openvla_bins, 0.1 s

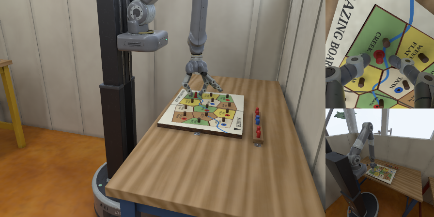R 177 -88 1406, 3 92 38, 98 -9 15, 32, tips 0 -29 176, 30 121 160, 0 26 178, -30 124 157. Base. Camera 517, 1 -92 -39

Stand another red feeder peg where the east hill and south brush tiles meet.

130 121 121 128 129 128 53 128 128 128 128 128 128 128 128 128 128 128 128 128 128 128
